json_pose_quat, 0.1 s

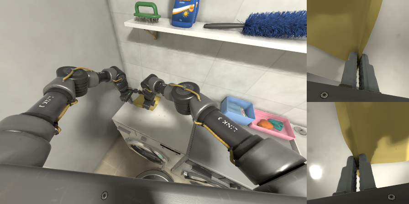R 603 92 363, 13 12 -98, 95 -29 9, 7. L 648 236 363, 4 -17 -98, -95 29 -9, 6. Base. Head 5 50. Camera 127 8 1006, 64 6 -77, 9 -100 0
{"right": {"position": [0.603, 0.092, 0.363], "rotation": [0.008, -0.799, -0.595, -0.088], "gripper": 0.007}, "left": {"position": [0.648, 0.236, 0.363], "rotation": [0.034, 0.590, -0.802, 0.082], "gripper": 0.006}, "base": [0.000, 0.000, 0.000], "head": [0.089, 0.871]}

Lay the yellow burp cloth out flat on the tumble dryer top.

{"right": {"position": [0.618, 0.084, 0.395], "rotation": [0.005, -0.796, -0.599, -0.085]}, "left": {"position": [0.661, 0.228, 0.394], "rotation": [0.032, 0.592, -0.801, 0.082], "gripper": 0.007}}
